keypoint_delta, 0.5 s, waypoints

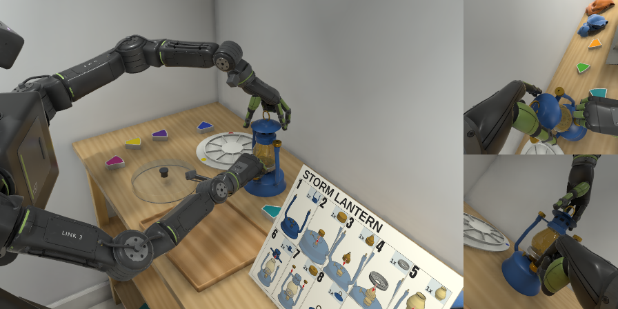R 51 802 1184, 42 72 56, 44 -70 57, 0, tips 21 44 81, 17 49 125, 6 44 74, -10 40 66, -22 38 60. L 82 662 1225, -1 100 0, -100 -1 6, 94, tips 15 8 124, 23 -100 126, 7 -102 126, -10 -40 66, -21 -39 60. Base. Camera 870, -1 53 85, 100 2 0

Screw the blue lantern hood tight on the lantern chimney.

R502515499499504496500505496t500500500i503485493r500499500l500501500 L501500501542501398461500599t501501500i500500500m500500500r500500500l500500500 B500500500
